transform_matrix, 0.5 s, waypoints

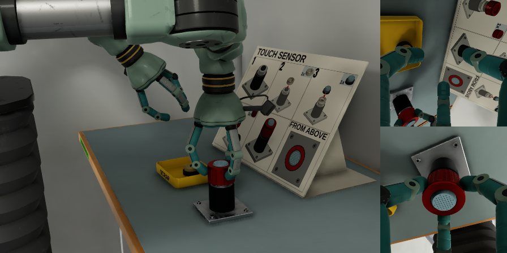R 526 -61 89, 0 0 -100, -79 -61 0, 45, tips 0 -30 146, 27 15 146, -26 16 146. L 525 194 159, 61 -3 -79, 58 69 43, 53, tips 0 35 147, 30 -18 147, -30 -17 147. Base. Camera 191 -865 409, 31 91 -26, 94 -34 -4
right matrix: 0.612 -0.791 0.000 0.526 -0.791 -0.612 0.001 -0.061 -0.001 -0.001 -1.000 0.089; gripper: 0.045; thumb: 0.000 -0.030 0.146; index: 0.027 0.015 0.146; middle: -0.026 0.016 0.146
left matrix: -0.534 0.581 0.614 0.525 0.723 0.691 -0.026 0.194 -0.439 0.430 -0.789 0.159; gripper: 0.053; thumb: 0.000 0.035 0.147; index: 0.030 -0.018 0.147; middle: -0.030 -0.017 0.147
base: 0.000 0.000 0.000

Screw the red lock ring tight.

right matrix: -0.529 -0.849 0.000 0.526 -0.849 0.529 -0.001 -0.061 0.001 0.000 -1.000 0.090; gripper: 0.030; thumb: 0.000 -0.008 0.136; index: -0.001 -0.001 0.131; middle: 0.001 -0.002 0.131
left matrix: -0.533 0.581 0.615 0.525 0.723 0.691 -0.026 0.194 -0.440 0.430 -0.788 0.159; thumb: 0.000 0.034 0.147; index: 0.030 -0.017 0.147
